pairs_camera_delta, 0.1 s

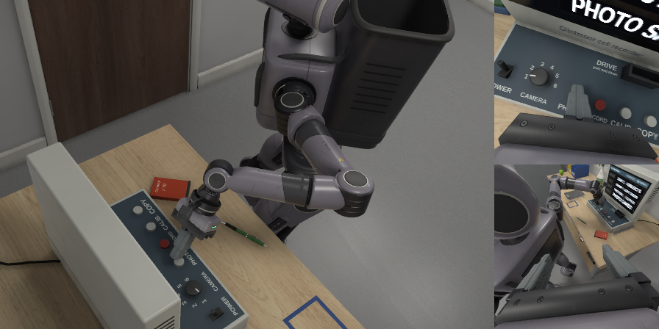R -99 -496 1454, 20 98 -9, -90 15 -40, 94. L -157 200 1230, -46 84 28, -74 -54 41, 0. Camera 1153, 11 -67 -74

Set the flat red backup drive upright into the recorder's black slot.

R: position x=+0 y=+0 z=+0 | L: position x=+1 y=-31 z=-8 rotation rx=+3.2 ry=+5.5 rz=+0.9
